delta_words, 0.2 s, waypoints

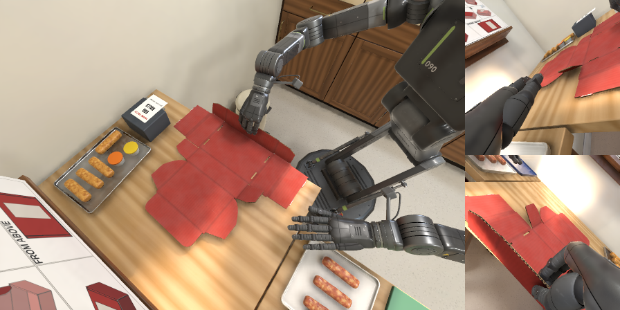R 73 627 442, -5 99 -12, -39 -13 -91, 0, tips 17 40 123, 19 53 125, 5 50 125, -12 46 120, -27 49 109. L 235 641 104, -42 91 4, 90 42 -8, 30, tips 56 -104 74, 27 -144 96, 4 -153 102, -18 -145 98, -40 -123 85. Base. Camera 1539, -1 88 48, 100 1 0

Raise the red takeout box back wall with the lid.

R left 1 down 1 tipaway 0t500527487i501481491m500492496r501498499l499500500 L right 1 tipaway 0t500500500i500500500m500500500r500500500l500500500 B500500500
